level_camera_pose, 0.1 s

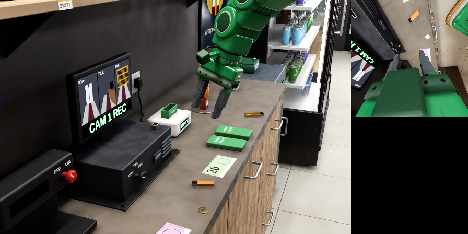R 76 339 954, -32 95 1, 79 27 -55, 50. Camera 1487, 0 36 93, 100 0 0
R519585488468595501579527445050

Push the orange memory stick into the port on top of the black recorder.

R521595493460591502560528425050
